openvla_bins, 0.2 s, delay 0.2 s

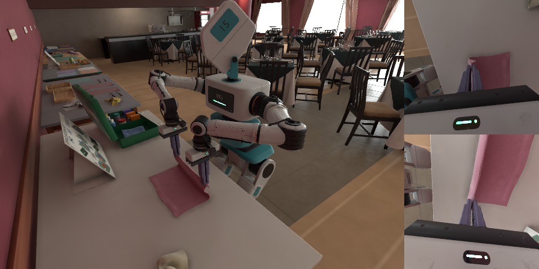R -128 94 1093, 6 87 50, -83 32 -46, 5. L 11 193 899, 6 87 49, -82 32 -47, 4. Base. Camera 1500, -3 -88 -48

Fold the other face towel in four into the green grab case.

110 142 122 132 131 122 13 109 142 122 132 132 121 0 128 128 128
